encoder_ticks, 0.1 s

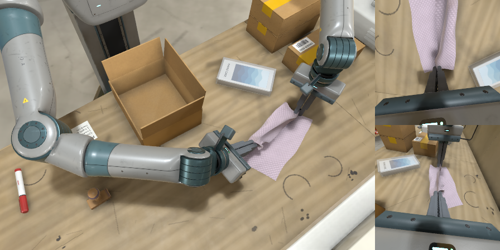R joints 73 21 -80 73 115 -52 -57, 701 80 63, -3 79 -61, 100 4 0, 2. L joints 99 39 -116 83 -80 70 -31, 688 306 29, 0 0 -100, -95 -31 0, 3. Torso joints 664. Camera 885 -258 809, -40 27 -88, 57 82 -1
2879,2287,1132,2874,3359,1451,1402,2,3172,2494,727,2992,1133,2850,1693,3,664

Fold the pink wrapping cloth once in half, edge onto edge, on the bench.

2879,2287,1133,2873,3359,1450,1402,0,3170,2495,726,2991,1130,2847,1693,6,664
